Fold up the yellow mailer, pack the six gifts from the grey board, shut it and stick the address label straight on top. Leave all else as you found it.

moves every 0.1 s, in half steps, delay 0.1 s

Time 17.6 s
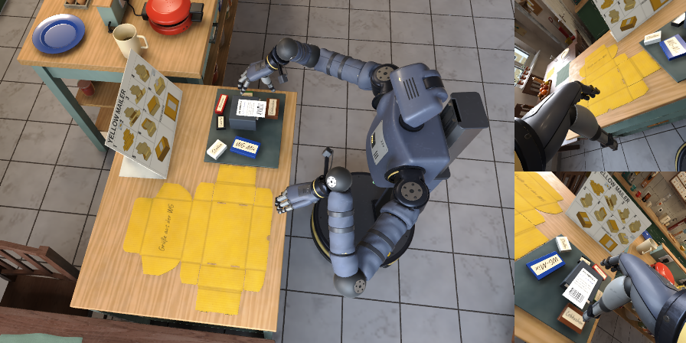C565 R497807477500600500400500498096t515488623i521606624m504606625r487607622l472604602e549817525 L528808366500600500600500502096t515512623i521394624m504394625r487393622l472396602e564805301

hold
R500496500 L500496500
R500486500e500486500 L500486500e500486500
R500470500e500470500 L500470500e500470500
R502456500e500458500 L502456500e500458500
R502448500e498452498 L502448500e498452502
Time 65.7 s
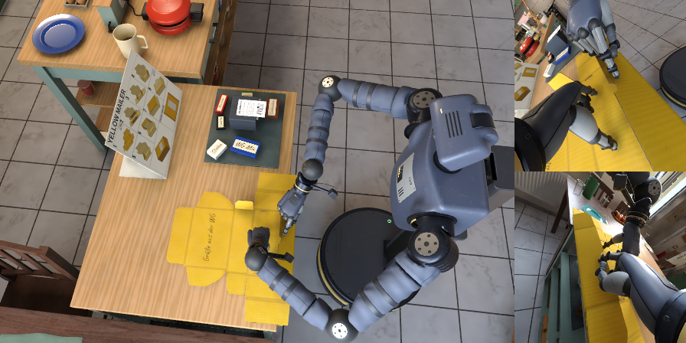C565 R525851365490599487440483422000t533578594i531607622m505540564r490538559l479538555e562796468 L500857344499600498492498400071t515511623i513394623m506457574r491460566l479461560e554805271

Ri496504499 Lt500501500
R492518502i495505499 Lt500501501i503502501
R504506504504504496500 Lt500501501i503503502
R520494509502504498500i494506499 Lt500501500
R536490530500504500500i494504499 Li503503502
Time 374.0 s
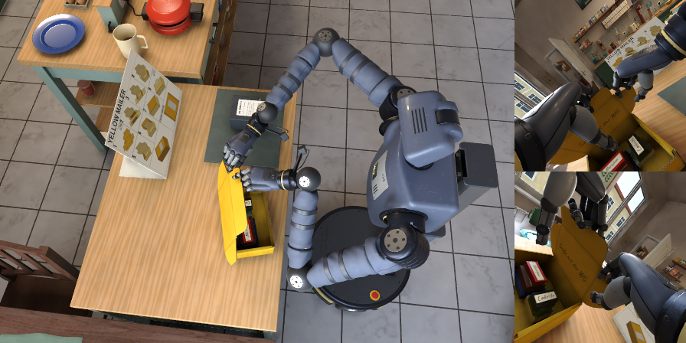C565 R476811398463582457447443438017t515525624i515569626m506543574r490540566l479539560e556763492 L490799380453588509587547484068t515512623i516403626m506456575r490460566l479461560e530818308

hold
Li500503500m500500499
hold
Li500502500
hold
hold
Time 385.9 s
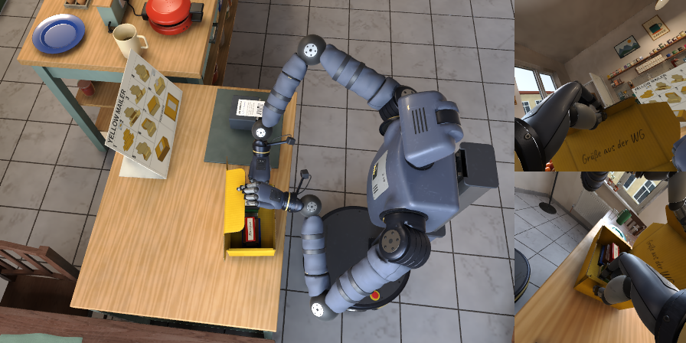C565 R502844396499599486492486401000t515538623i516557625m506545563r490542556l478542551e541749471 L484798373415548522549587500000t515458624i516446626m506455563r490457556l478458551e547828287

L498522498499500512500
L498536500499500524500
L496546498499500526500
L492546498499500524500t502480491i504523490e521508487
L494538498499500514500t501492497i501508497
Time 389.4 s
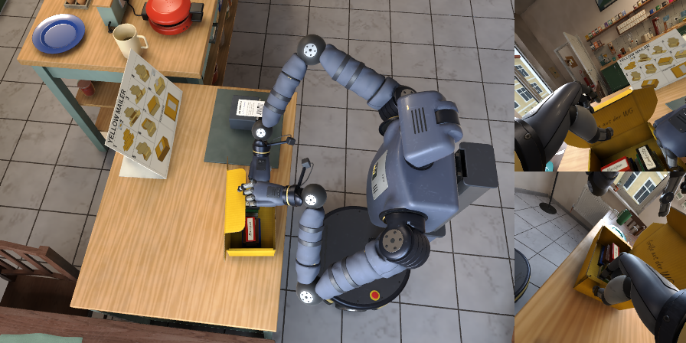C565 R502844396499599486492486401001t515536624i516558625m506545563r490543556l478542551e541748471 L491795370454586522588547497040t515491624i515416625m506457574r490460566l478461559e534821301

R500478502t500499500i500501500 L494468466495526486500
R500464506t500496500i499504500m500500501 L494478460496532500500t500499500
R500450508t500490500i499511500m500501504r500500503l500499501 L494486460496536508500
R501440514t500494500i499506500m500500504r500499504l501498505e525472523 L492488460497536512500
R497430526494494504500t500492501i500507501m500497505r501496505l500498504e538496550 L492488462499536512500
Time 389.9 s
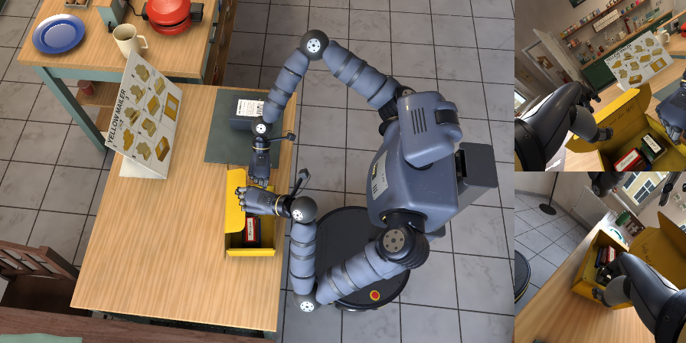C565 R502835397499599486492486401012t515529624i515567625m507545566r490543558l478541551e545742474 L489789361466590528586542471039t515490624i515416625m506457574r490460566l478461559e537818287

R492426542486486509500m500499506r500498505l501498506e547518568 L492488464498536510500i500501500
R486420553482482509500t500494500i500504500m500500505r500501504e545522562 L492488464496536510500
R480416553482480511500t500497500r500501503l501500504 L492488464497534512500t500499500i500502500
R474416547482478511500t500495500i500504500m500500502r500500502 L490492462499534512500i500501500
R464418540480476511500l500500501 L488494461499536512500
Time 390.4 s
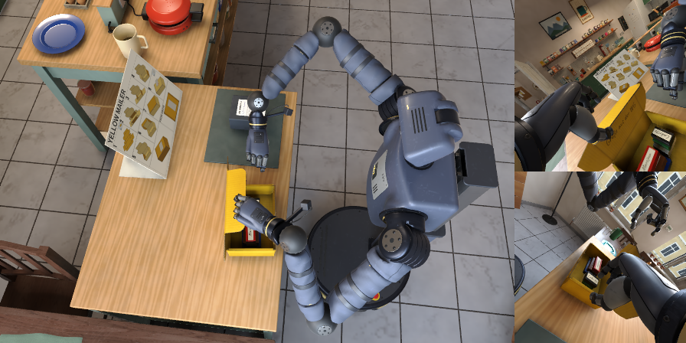C565 R499816407494596474506475403021t515522624i515572625m507544572r490541564l479539558e555745487 L488786352467587536569548446038t515490624i515417625m506457574r490460566l478461559e544817275

R443432525479476513500t500495500i500504500m500500502r500499501 L486496463496536510500
R424448512479476513500 L484498465496536510500
R414466500479476513500t500496500i500504500 L482502465497536512500
R410476492481476513500t500497500 L480506465499536512500t500499500i500502500
R423482488484480511500t500497500i500503500 L480508467496534510500i500501500
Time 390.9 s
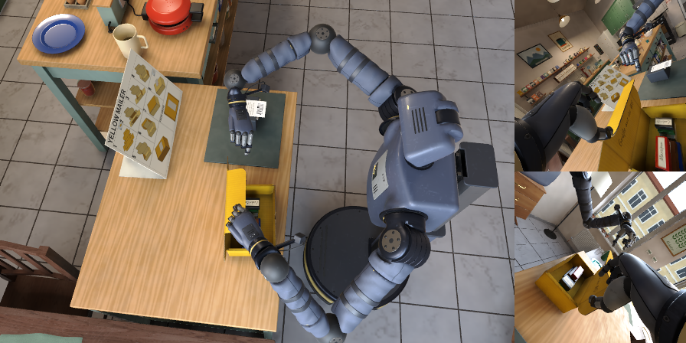C565 R481798412490588453533458415031t515516624i515578626m507544575r490540566l478539560e544754478 L484785342471585545539553425037t515489624i515418625m506457574r490460566l478461559e548814268

R443486487488486509500 L480510467496534510500
R472492493492494504500 L483512469497536512500
R492496498 L481510471497536512500
R500498502500500500500 L481512473497536512500
L481516473497536512500i500501500
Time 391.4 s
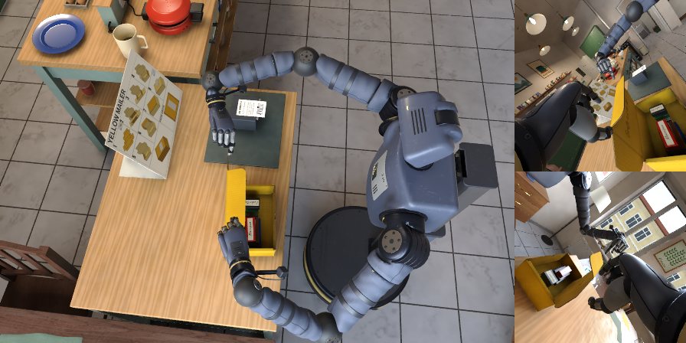C565 R470795410490583445542453422034t515513624i515580625m507544575r490540566l478539560e537758468 L479788334478583551511554416036t515488624i515419625m506457574r490460566l478461559e544812269

L479518469497536512500t500499500i500500501
L479516469496534510500i500501500
L479516469494534510500
L479516471495536512500
L477516473497536512500e463456516
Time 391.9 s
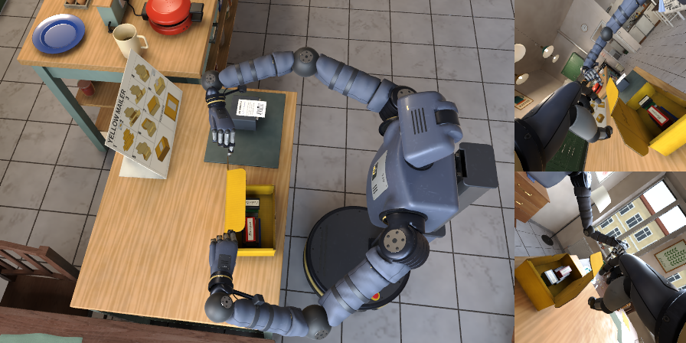C565 R470795410491583445542453422034t515513624i515580625m507544575r490540566l478539560e537758468 L473792325487583554474550417035t515488624i515420625m506457574r490460566l478461559e534804275

L479514475496532510500e468452509
L487508483496518506500e482466503
hold
hold
R502500500 L502500500500500500500
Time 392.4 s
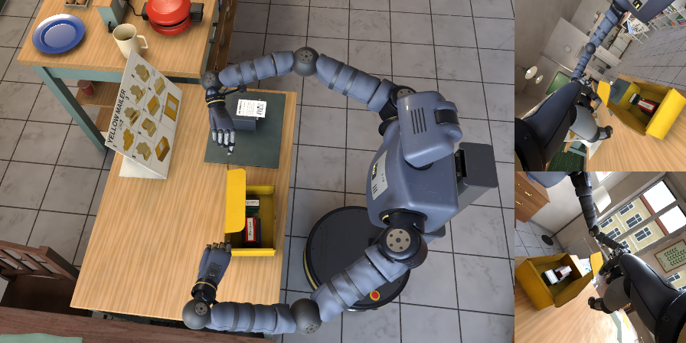C565 R470795410491583445542453422034t515513624i515580625m507544575r490540566l478539560e537758468 L470795321492583555456546423035t515488624i515420625m506457574r490460566l478461559e529797277

L500500500
hold
hold
hold
hold
L502498502
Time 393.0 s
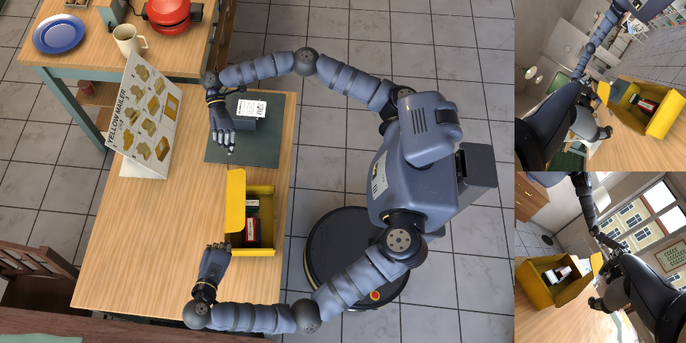C565 R470795410491583445542453422034t515513624i515580625m507544575r490540566l478539560e537758468 L470795321492583555456546423035t515488624i515420625m506457574r490460566l478461559e529797277

hold
L500500500
hold
hold
R502514492 L500512508e506504494
R501528482 L503526516e510508490
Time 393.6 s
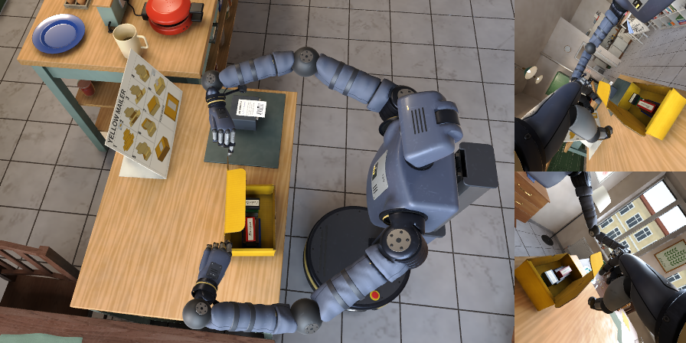C565 R471796410490583445542453422034t515513624i515580625m507544575r490540566l478539560e537759468 L470796322492583555456546423035t515488624i515420625m506457574r490460566l478461559e530797276

R501536476 L503534522e510514494
R503536474 L501536524
R505538474 L501538526
R505536476 L501536528
R505536478 L501534526
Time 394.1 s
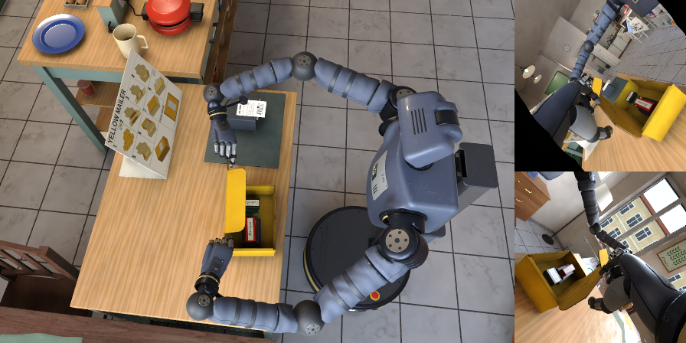C565 R471805403491583445542453422034t515513624i515580625m507544575r490540566l478539560e536762467 L470804328492583555456546423035t515488624i515420625m506457574r490460566l478461559e532801276

R505532482500502500500e496506496 L503530520
R504520490498514498500 L504522510502486498500
R506508496494528496500 L506510504506472496500
R508502502492534494500 L508504500508466494500i500499500
R510500504492534494500 L510502502508466494500
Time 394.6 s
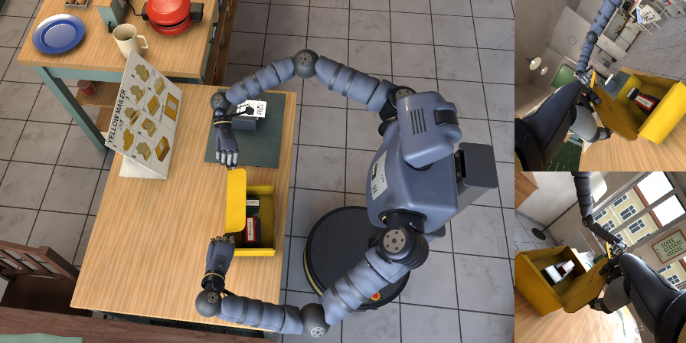C565 R472811400485582445530451418034t515513624i515580625m507544575r490540566l479539560e538764471 L471810331487582556467549419034t515488624i515421625m506457574r490460566l478461559e536808275

R510500502494534492500 L508502504506466492500
R510502500495534488500 L508502504506466490500
R510502498495534486500 L510502504503466486500t501499501
R512502497495534486500t502499500i499502500 L512502503503468486500t502499501i499497501
R512500497495532486500t503499501 L514502505505468486500t503499501e543508470
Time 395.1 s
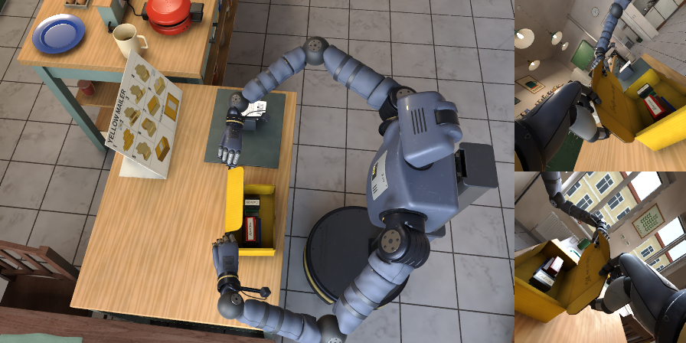C565 R474812400475581447496445417033t513513624i515579626m507544575r490540566l479539560e549762484 L473811331477582553501555416034t512487624i515421625m506457574r490460566l478461559e550815266

R512500495493532486500i499503500 L514504505507466486500t504500500i499497500
R512502493491532488500t504500500 L512504505509468486500
R512504491489532488500t505500500 L512504505511468487500t505500500
R512506491487532489500i499503500 L512504505512466489500
R512504493487534489500t506499500 L512506505512466489500t505501500
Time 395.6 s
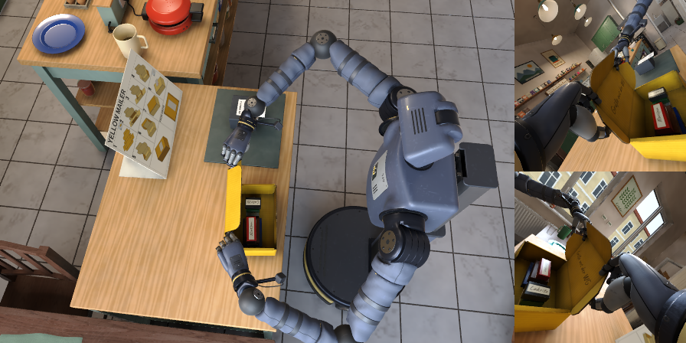C565 R477812399470580449469441426033t513514624i515580626m507544575r490540566l479539560e554763490 L476811332471580552529559425033t513486624i515420626m506457574r490460566l478461559e560817261

R512504491487534489500i499503499 L510506508512468489500t505501500
R510502490488534491500i500502499 L510506508512468489500i499498499
R510504490488532493500 L508504510512466491500t505502500
R509504488488532495500 L509504512514466491500
R509504486486532497500t503499500i500502500 L509506512514468495500i500498500
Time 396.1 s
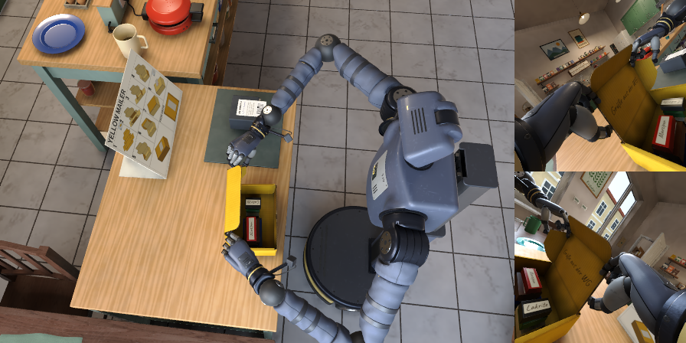C565 R479813397461578450444437446035t516513624i515581625m507544575r490540566l479539560e559772495 L478812334462577551554563445034t516487624i514419625m506457574r490460566l478461559e570817256

R507504486484532499500 L507506512514468497500t503501500
R507506486484532499500 L507506514516468499500i501499501
R505506486484530501500t502499500 L505506514516468499500t502501501
R504504492490520500500 L502504508510478500500t501501501
Ri500499501 Li500500501
